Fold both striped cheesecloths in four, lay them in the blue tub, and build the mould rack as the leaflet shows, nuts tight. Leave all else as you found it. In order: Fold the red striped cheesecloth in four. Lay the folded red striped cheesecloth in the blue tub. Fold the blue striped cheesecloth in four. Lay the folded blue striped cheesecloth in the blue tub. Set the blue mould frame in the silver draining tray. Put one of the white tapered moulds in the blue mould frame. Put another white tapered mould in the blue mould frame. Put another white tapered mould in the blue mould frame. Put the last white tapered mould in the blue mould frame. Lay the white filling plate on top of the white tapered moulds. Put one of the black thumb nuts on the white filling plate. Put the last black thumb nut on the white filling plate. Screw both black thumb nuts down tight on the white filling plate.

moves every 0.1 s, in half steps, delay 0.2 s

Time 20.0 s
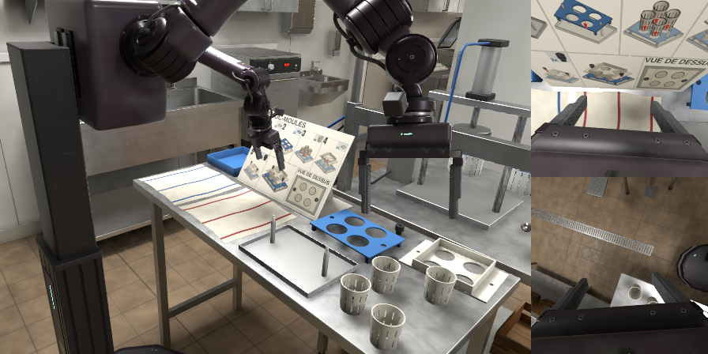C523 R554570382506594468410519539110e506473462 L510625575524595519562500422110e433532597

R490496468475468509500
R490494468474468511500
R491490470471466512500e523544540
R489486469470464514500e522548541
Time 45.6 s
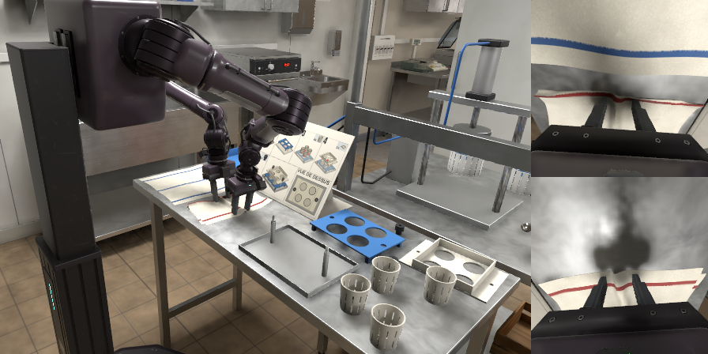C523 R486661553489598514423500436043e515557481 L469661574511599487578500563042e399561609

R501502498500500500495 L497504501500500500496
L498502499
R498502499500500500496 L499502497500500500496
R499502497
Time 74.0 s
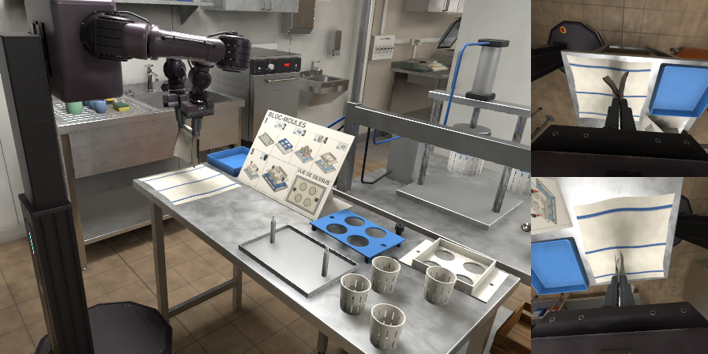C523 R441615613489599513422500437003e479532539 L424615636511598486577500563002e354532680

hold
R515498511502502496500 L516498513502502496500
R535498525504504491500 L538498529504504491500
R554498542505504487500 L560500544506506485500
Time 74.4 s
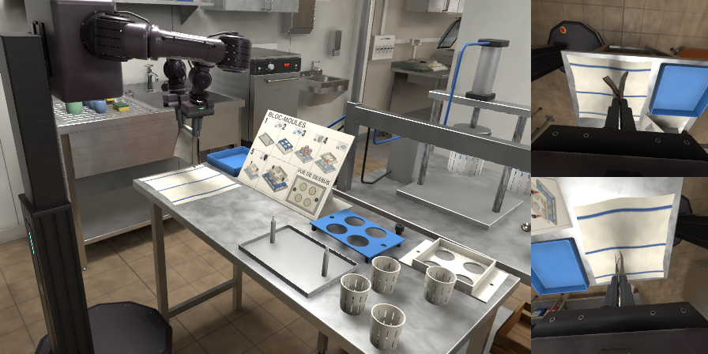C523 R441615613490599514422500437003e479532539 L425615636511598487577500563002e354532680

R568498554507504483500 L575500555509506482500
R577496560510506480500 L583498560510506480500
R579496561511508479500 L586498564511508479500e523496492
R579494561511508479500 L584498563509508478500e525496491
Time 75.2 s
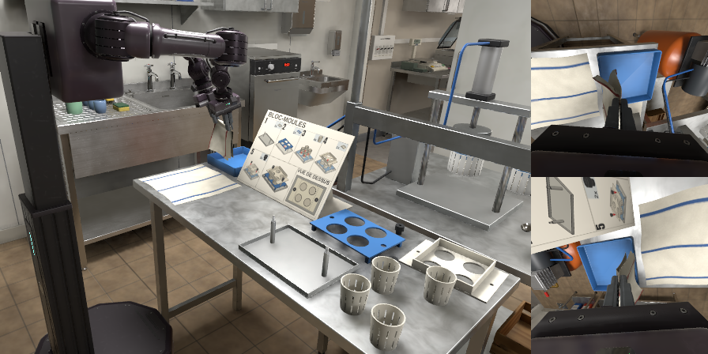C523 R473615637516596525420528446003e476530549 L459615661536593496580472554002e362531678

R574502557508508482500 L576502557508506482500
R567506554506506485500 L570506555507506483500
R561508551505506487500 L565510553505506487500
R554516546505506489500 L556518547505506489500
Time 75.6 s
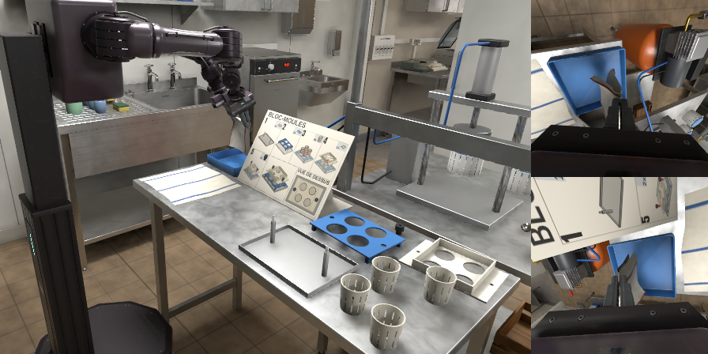C523 R490615651530591528422541452003e472530558 L476615675548588499578458547002e369533674

R545524538504504491500 L547528539504504491500
R524540521505502493500 L523544518502502494500
R506554502 L502556501
R495560491 L490562492
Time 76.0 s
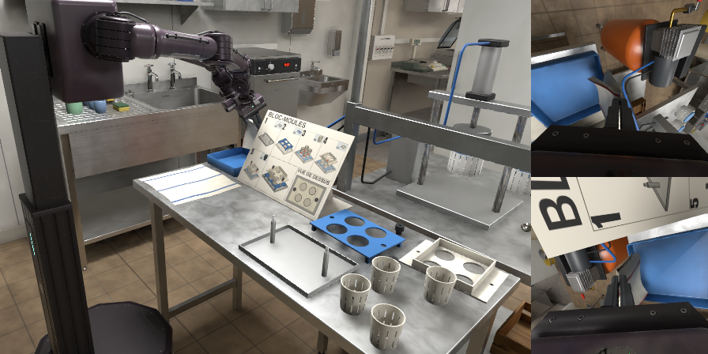C523 R501620661538588529424547456003e464534569 L488621685554584499576452543002e380538666

R490556492500500500500 L488560488
R484554487499498502500 L476556479499496502500
R476552479498494504500e488524502 L463548469498492506500e493518501
R467548469497492507500 L455542462497490507500
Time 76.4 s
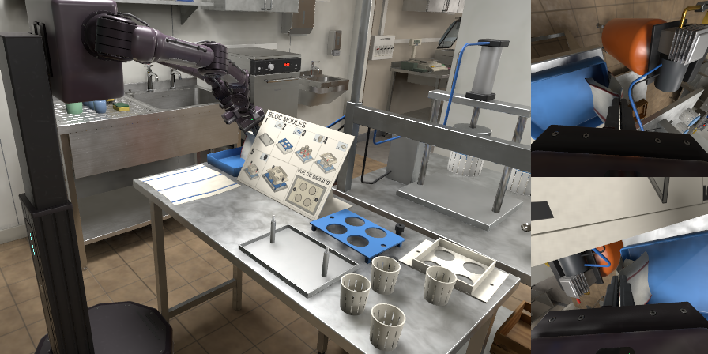C523 R501633660538588530424548456003e461541571 L487635684554584499576452543002e383545660

R461542462498490510500 L454538459496490509500
R459542459498488510500 L450538458495488511500
R460540462496486509500 L454538459496488509500
R460540462495488511500 L454540459496490509500
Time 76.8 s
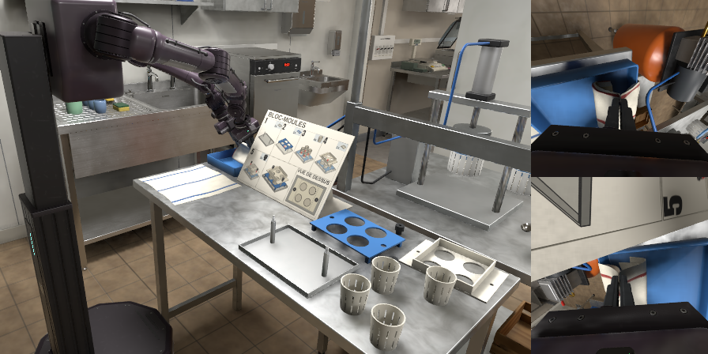C523 R494644654531590531424543450003e462545567 L478645677548588501575458551002e378549663

R459540463495488511500 L453538463498490510500
R464534468498490510500 L458532465498490510500
R467528469499492508500 L463526469497492507500
R472522473499492508500 L468520474498494506500
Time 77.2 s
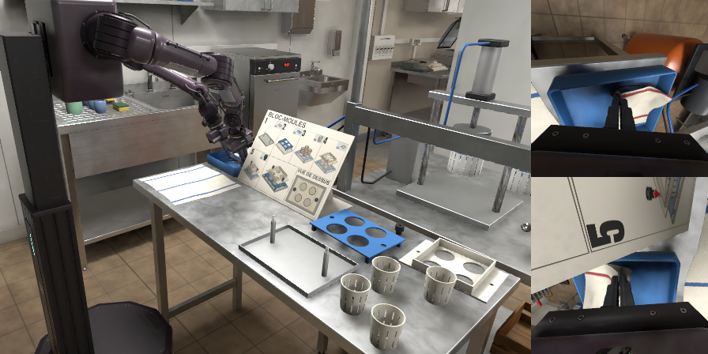C523 R485653647521593530426535442003e465548561 L468654668541591503574465558002e373553665

R478516480498494506517e498504499 L472516478500494506517
R486510488e496500505 L484508487
L493502495
hold
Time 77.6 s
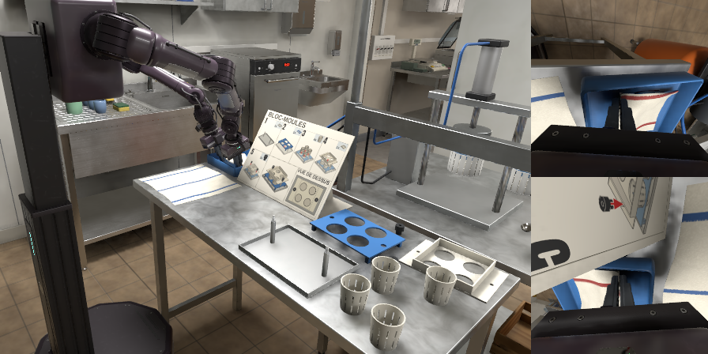C523 R480658642515594530428531438003e467550558 L462658663537593503572469562002e371555666

hold
hold
hold
hold
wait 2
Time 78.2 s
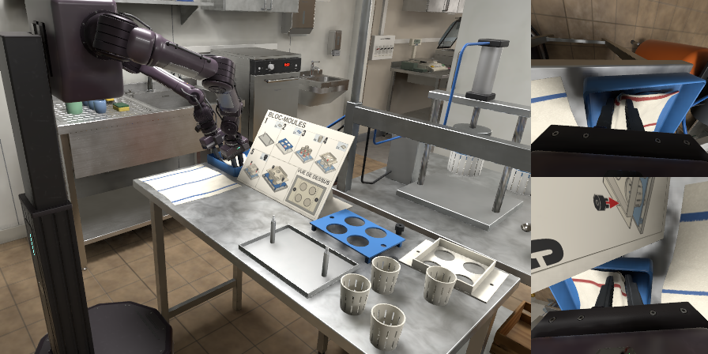C523 R480658642515594530428531438020e467550558 L462658663537593503572469562019e371555665

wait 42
R490478492494498508500 L489478491495500507500
R484456487489498515500 L480456485488498512500
R481432483490500513500 L476432484490498513500e502462516
R475418477494498510513 L473418480493500512513e498454521
R469416470497498507500 L472414478496502509500
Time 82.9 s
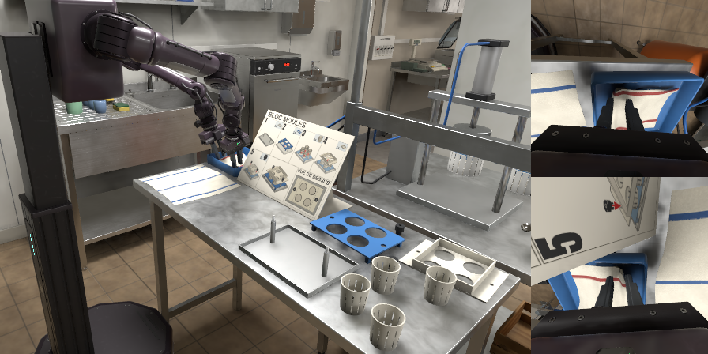C523 R478652640508596525426523436020e468547558 L459652662531595499573476564019e370553667

R464426461498494506500 L473424476501506507500
R456448456496482500500 L482450482507518505500
R449472451495472496500 L488476488511528505500
R446492447494468493500e510480480 L489492489513532505500
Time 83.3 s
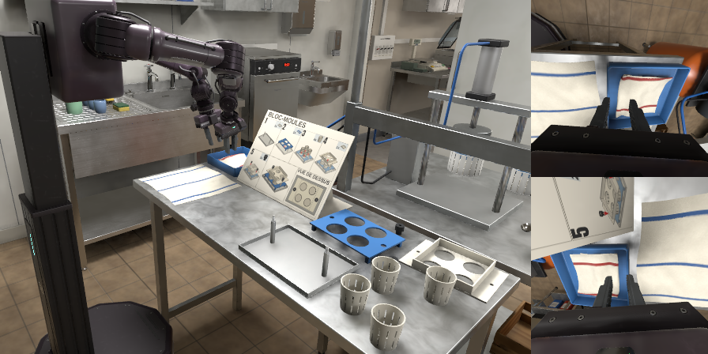C523 R471635633503597523428518433031e474538550 L454635657526597497577481561032e367544672

R442500441494466493500 L491494490511534505500
R440500441494466493500 L491496490512534503500
R438500440494466493500 L489498489514534504500
R436498441496466494500 L490500487514532504500
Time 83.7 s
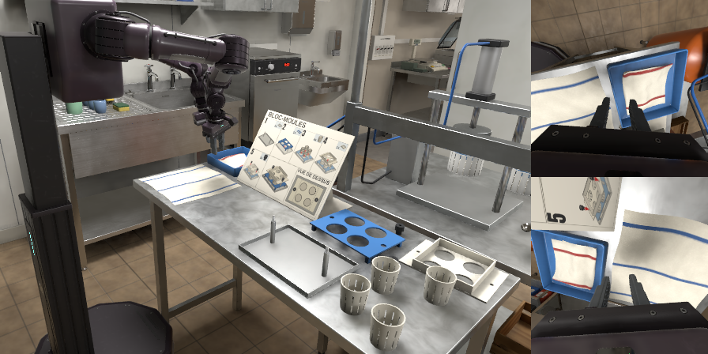C523 R459633621502598520448518417033e477534544 L452633655522597500590479538032e369540673

R438500442496466494500 L495502487512532503500
R439502444494466493500e499496502 L498504484512532503500
R439506449494466493500e499496508 L499508482514534504500
R447508461496466494500e496498514 L499508480514534504500
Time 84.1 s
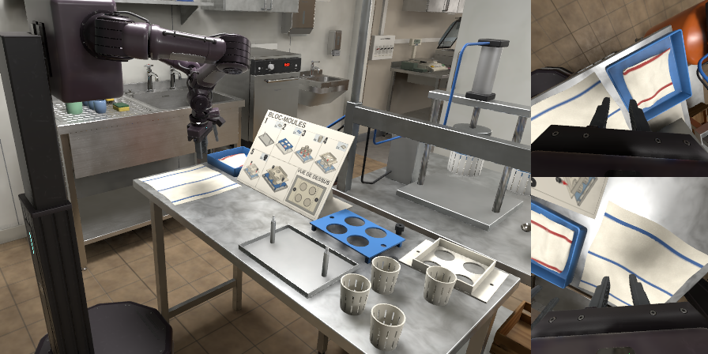C523 R445633609503598517472517405033e478533540 L451634653520598504597479512032e371538672

R456510471494466493500 L501508481512532503500
R461510479494466493500 L504508480512532503500e527492483
R462512482496466494500 L505510478512532503500
R462514482497466492500 L506510474512532503500
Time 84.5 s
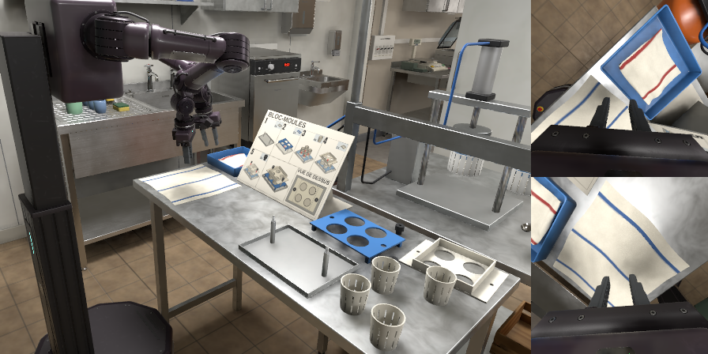C523 R435635601504599514499514401033e478532543 L452636648520598509597482485032e375537669

R461514484495466491500 L509512473514532504500
R460514486494466493500 L509512473514534502500
R463516485494466493500 L509512473513534501500
R462514487496468494500 L510512472512532503500
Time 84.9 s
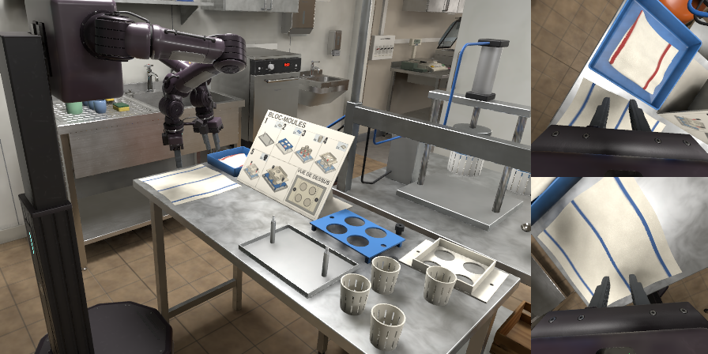C523 R427639598506599512526510404033e475534550 L454639643520597513591487460032e381536665

R462514487496468494500 L510514472514532504500
R463516485495466491500 L510516472514532504500
R464514487497468492500 L510514472512532503500
R470510490496474494500 L510512476510526502500
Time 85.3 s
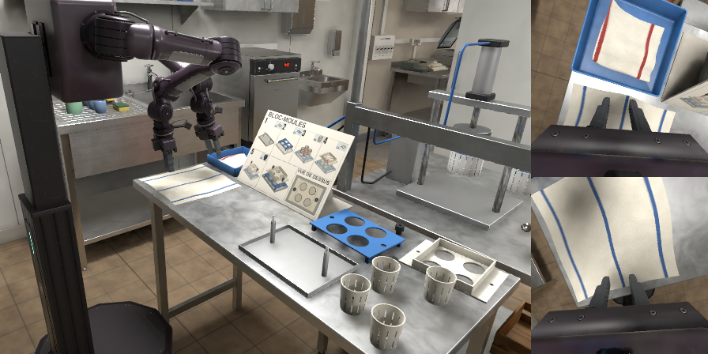C523 R419642595508599510550505413033e471536557 L457642637522596518578494437032e387536659

R478508491497480497500 L507508483506518500500
R487504495 L501504492504510502500
R493500497500498500500
hold
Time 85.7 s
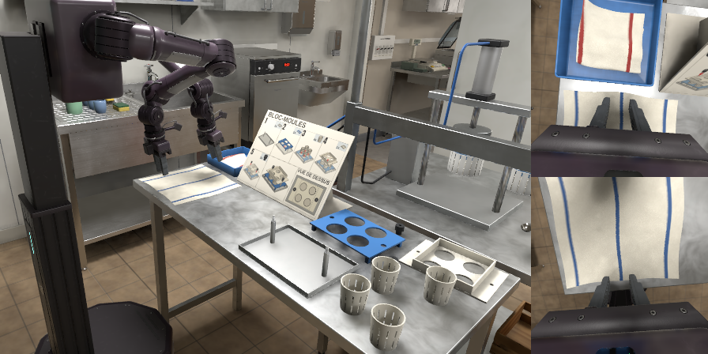C523 R413645592510599509565501424033e467539564 L459645633523595520566500424032e391537654

L496498498
R498502499 L497500497
R498516499e494504504 L497514497
R497532497498500499500 L498530495
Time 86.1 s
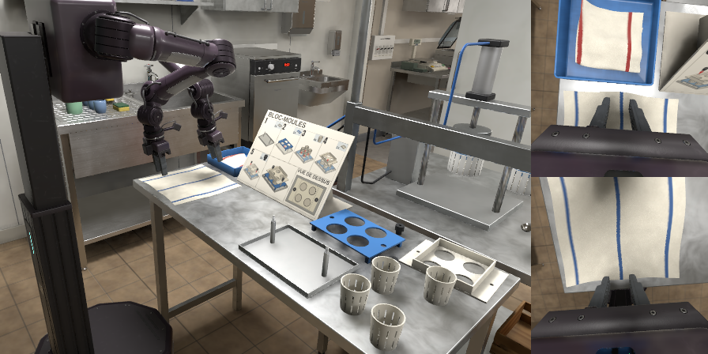C523 R413645592510599509565501424033e466539564 L459645633523595520565500424032e392537654

R495544496 L499542493499500497500
R496548494 L500546494
R495542496501500498500 L498540495
R497532497 L498530495
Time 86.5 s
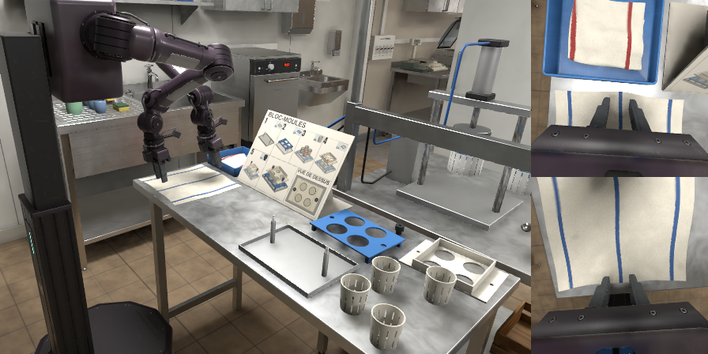C523 R413653592510599508565500424033e465542565 L459653632524595520565499424032e392541652

R497526497 L499524497500502500500e507514483
R497522497e500520489 L498522499e506512485
R498512499 L498512499
hold
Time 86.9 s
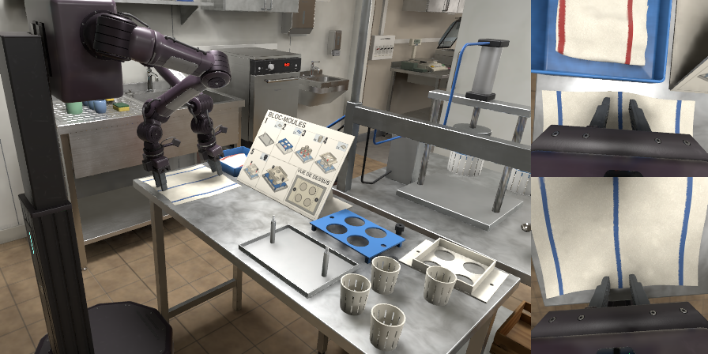C523 R412660591511599509565499424033e463548566 L459660631524595520565500424032e393546649

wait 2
R500504500 L496502498
R500504500500500500495 L496504498500500500495
R499504497
hold
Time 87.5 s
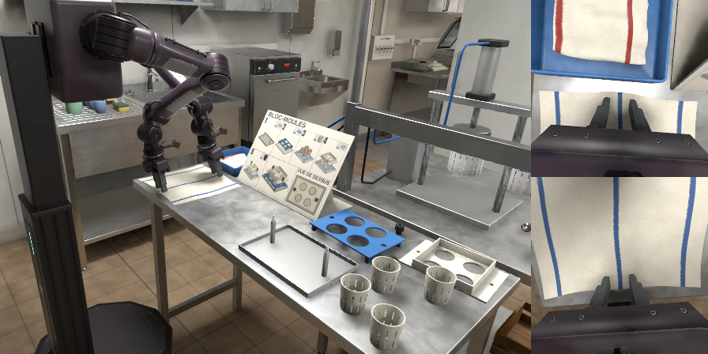C523 R412661591511599509565500424033e463549564 L459660631524595520565500424032e393546648

hold
hold
hold
hold
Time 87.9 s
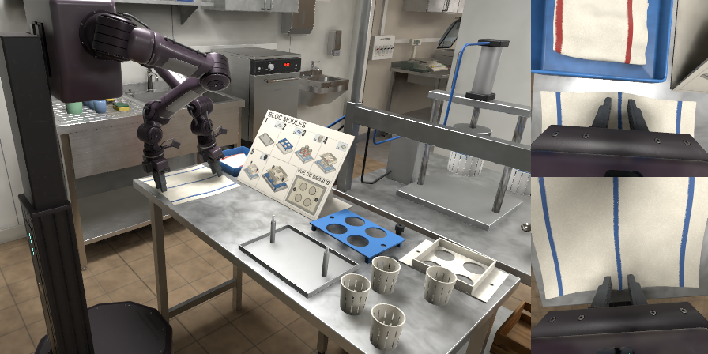C523 R412661591511599509565500424028e463549564 L459660631524595520565500424027e393546648

hold
R498504499500502500495 L496504498500500500495
R500504500
R502504501500500500490 L498504499500500500490
R500504500
R499504497498500499496 L496504498500500500496
hold
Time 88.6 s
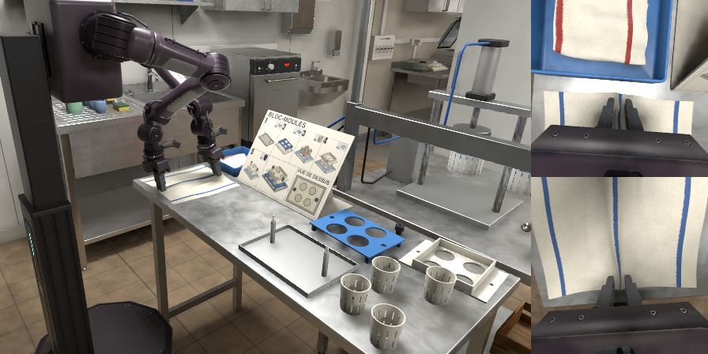C523 R412661591510599509565500424018e463549564 L459660631524595520565500424017e393546648

R500504500500500500493 L498504499499500502493
R500504500501500498493 L496504498499500502493
R499504497501500498495
R501502498 L496502498
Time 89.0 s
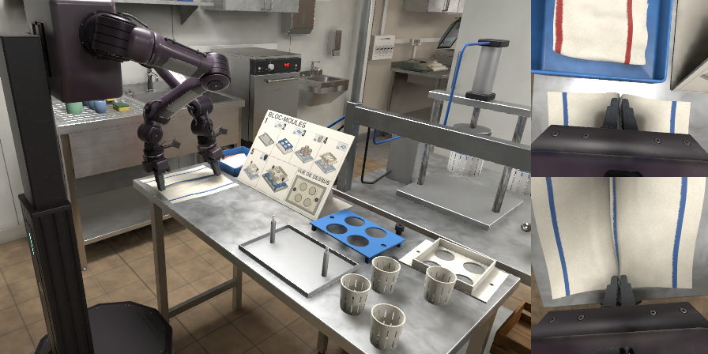C523 R412661592510599509565500424004e463549564 L459660631524595520565500424006e393547648

L497500501
R501500498
hold
hold
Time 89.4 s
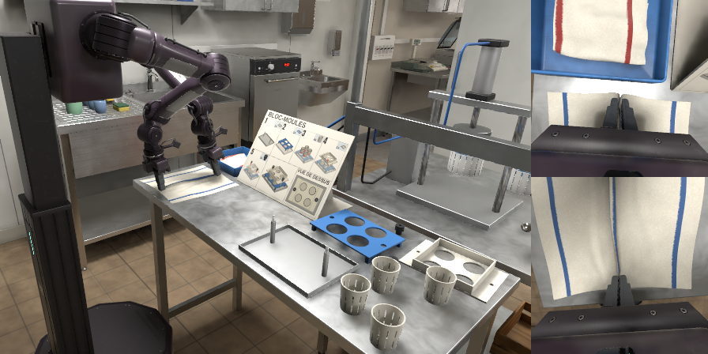C523 R412661592511599509565500424002e463549564 L459660631524595520565500424006e393546648

hold
hold
L498500499
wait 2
R502480494 L502478494
R508456490 L507454488
R512434486 L513432484
R515418478 L514418478
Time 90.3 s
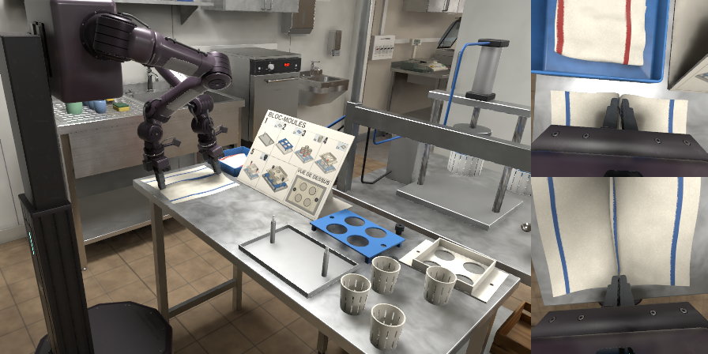C523 R413658591511599509565500424002e464548564 L460657630524595520565500424006e393546648

R518410477 L516410476
R518410477e529436473 L517408475
R516410476e524432473 L516410476
R512420481e521442474 L513420484
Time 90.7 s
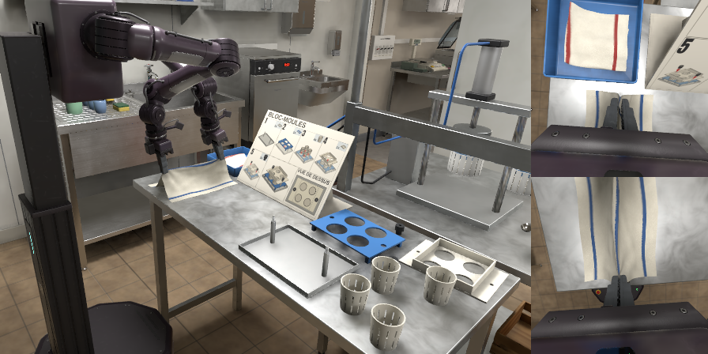C523 R417640586511599509565500424002e470538559 L464639626524595520565500424006e395536650

R495470502e504478502 L494472504
R477522525497500501500 L476526527
R463548541 L465552542
R460554544500500500500 L461556547
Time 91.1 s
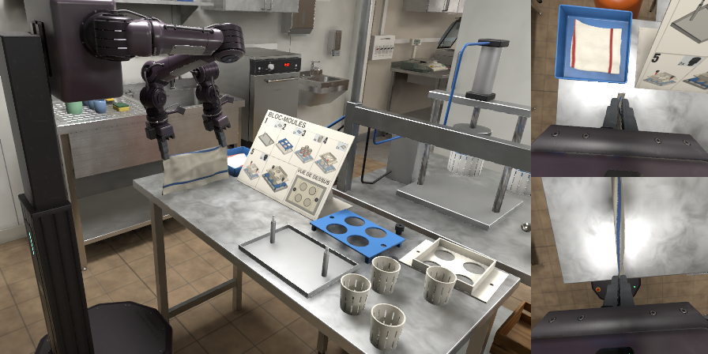C523 R418629585511599509565500424002e473527556 L465629624524595520565500424006e396529650

R461554542 L461554542
R460552540 L461552538
R462552540 L461550538
R462552540 L462550540e475518524
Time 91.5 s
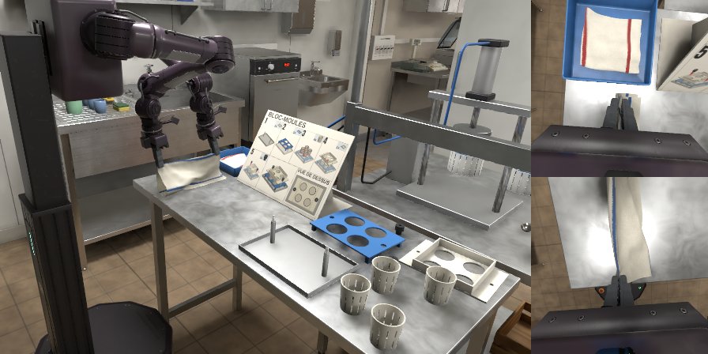C523 R410641595511599508565499424002e466537566 L457641634524595520565500424006e390534656

R463550541e458534534 L462550540e477518519
R465546542 L462550540e478520517
R468538536 L466540536
R471530529 L471530529e473522517
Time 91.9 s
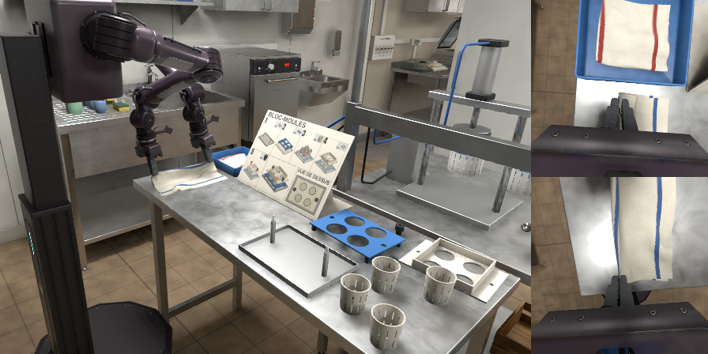C523 R402652604511599508565500424002e456546574 L449652643524595520565500424006e385538661

R475520524e476530505 L477520525e471524518
R477514519500500500530e482534497 L479516519500498500526
R487508510e492522494 L489506511
hold
